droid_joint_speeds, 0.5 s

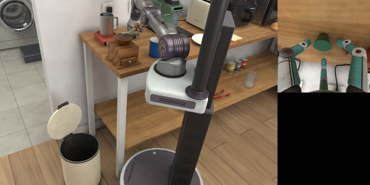R joints 60 77 22 61 -78, 357 -525 926, 17 -30 -94, 95 31 8, 64, tips 0 -39 123, 33 19 123, -33 19 123. Torso joints 656. Camera 27 941 1530, 14 -80 -58, -97 -22 7

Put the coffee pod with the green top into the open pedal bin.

[0.02, -0.04, 0.08, 0.07, 0.32, 0.48, 0.000, 0.005, 0.000, -0.004, -0.002, 0.000, 0.004, -0.002, 0.000, 0.000]
